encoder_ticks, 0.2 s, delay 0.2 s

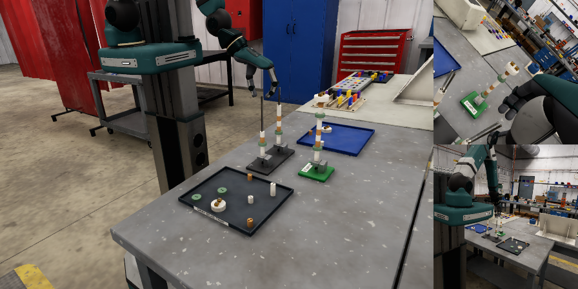R joints -100 32 128 -19 2, -41 483 257, -2 4 -100, -15 99 4, 31, tips 15 23 125, 21 70 125, 4 70 125. Torso joints 827. Base. Camera 679 908 473, -69 -59 -42, -62 78 -8
911,2411,3499,1834,2068,31,15,23,125,21,70,125,4,70,125,827,0,0,2048

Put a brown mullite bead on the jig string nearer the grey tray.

967,2346,3505,1899,2061,32,15,23,125,21,70,125,4,70,125,827,0,0,2048
